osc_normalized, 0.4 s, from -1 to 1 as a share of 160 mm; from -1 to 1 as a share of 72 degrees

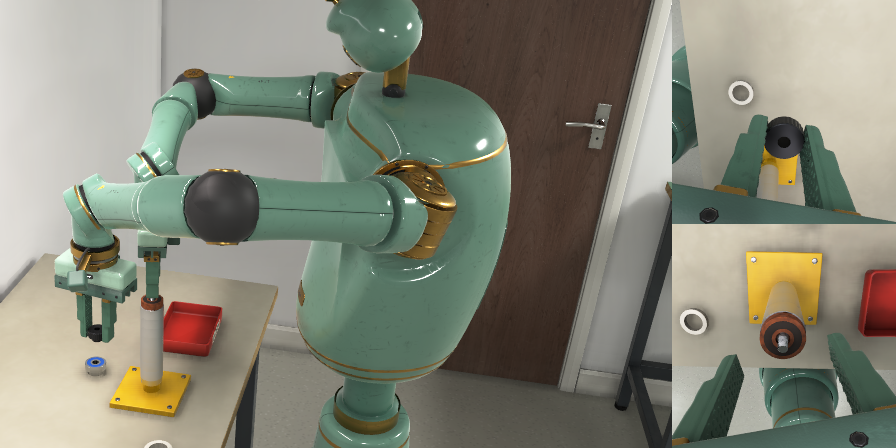R 402 -36 242, 0 0 -100, 0 -100 0, 64. L 477 171 272, 0 0 -100, 91 -41 0, 26. Base. Camera 349 1385 1056, -16 -89 -43, -99 13 9

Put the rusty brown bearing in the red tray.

[0.003, 0.007, -0.185, 0.000, 0.000, 0.000, -0.16, 0.000, 0.000, 0.000, 0.000, 0.000, 0.000, 1.00, 0.000, 0.000, 0.000]
